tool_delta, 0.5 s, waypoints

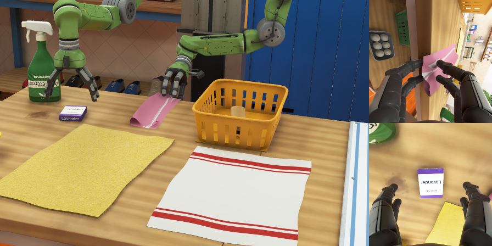R -336 613 1711, 0 100 0, 100 0 -6, 126, tips 18 -74 146, 18 74 146, -18 74 146, -18 -74 146. L -31 682 1899, -24 50 -83, -15 -86 -48, 23, tips 18 19 146, 18 -20 146, -18 -21 146, -18 20 146. Camera 685, 1 38 93, 100 -3 0

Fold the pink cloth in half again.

R500500500t500500500i500499500m500500500r500501500 L498501495500500500486t500492500i500507500m500507500r500493500
